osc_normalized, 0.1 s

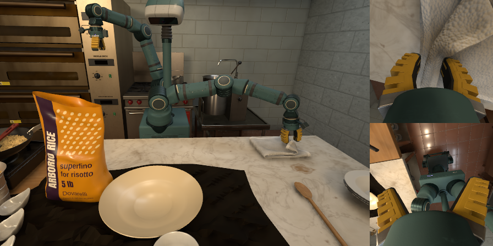R 390 48 448, 0 0 -100, 0 -100 0, 87. L -616 408 43, -16 6 -98, 99 2 -16, 37. Camera 5 1302 490, -8 -93 -36, -100 8 2

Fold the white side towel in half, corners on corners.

[0.000, 0.000, 0.000, 0.000, 0.000, 0.000, -1.00, -0.043, -0.001, 0.026, 0.013, 0.054, 0.001, 0.17]
